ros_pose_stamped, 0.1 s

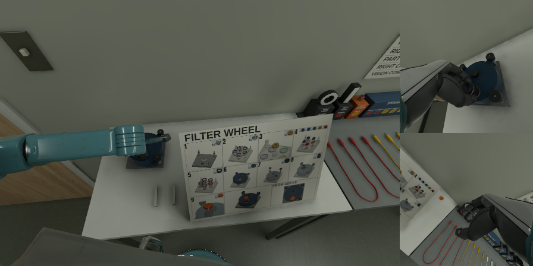R 467 -438 343, 0 0 -100, 92 39 0, 34, tips 15 22 125, 24 72 125, 6 71 125. L 418 279 82, 0 0 -100, -72 -69 0, 30, tips 15 -23 125, 24 -69 125, 6 -68 125. Base. Head 10 52. Camera 121 14 621, 60 11 -79, 18 -98 0
right_pose: {position: {x: 0.4673, y: -0.4382, z: 0.3432}, orientation: {x: 0.554, y: 0.833, z: 0.002, w: 0.000}}
right_gripper: {position: 0.0345}
right_thumb: {thumb_x: 0.0152, thumb_y: 0.0220, thumb_z: 0.1246}
right_index: {index_x: 0.0242, index_y: 0.0717, index_z: 0.1255}
right_middle: {middle_x: 0.0061, middle_y: 0.0712, middle_z: 0.1252}
left_pose: {position: {x: 0.4184, y: 0.2785, z: 0.0820}, orientation: {x: 0.920, y: -0.391, z: -0.001, w: 0.001}}
left_gripper: {position: 0.0301}
left_thumb: {thumb_x: 0.0153, thumb_y: -0.0234, thumb_z: 0.1246}
left_index: {index_x: 0.0243, index_y: -0.0689, index_z: 0.1253}
left_middle: {middle_x: 0.0056, middle_y: -0.0681, middle_z: 0.1251}
base: {forward: 0.0000, left: 0.0000, turn_left: 0.000}
head: {pan: 0.181, tilt: 0.909}

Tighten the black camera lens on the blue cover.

right_pose: {position: {x: 0.4675, y: -0.4383, z: 0.3431}, orientation: {x: 0.554, y: 0.833, z: 0.002, w: 0.000}}
right_thumb: {thumb_x: 0.0154, thumb_y: 0.0221, thumb_z: 0.1243}
right_index: {index_x: 0.0238, index_y: 0.0716, index_z: 0.1252}
right_middle: {middle_x: 0.0062, middle_y: 0.0710, middle_z: 0.1252}
left_pose: {position: {x: 0.4196, y: 0.2777, z: 0.0820}, orientation: {x: 0.981, y: -0.195, z: -0.001, w: 0.001}}
left_gripper: {position: 0.0335}
left_thumb: {thumb_x: 0.0154, thumb_y: -0.0229, thumb_z: 0.1246}
left_index: {index_x: 0.0244, index_y: -0.0712, index_z: 0.1254}
left_middle: {middle_x: 0.0056, middle_y: -0.0705, middle_z: 0.1252}
base: {forward: 0.0002, left: -0.0002, turn_left: 0.000}
